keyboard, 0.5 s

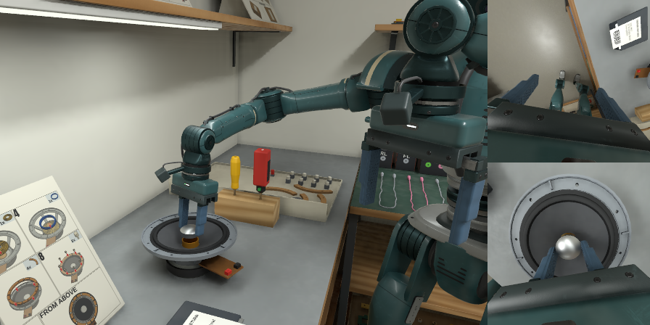R -117 419 811, -8 99 -10, -77 0 64, 46. L 201 188 412, 0 100 0, -55 0 83, 110. Base. Camera 524, 1 30 95, 100 -2 0

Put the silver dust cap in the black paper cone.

R> f9 x6
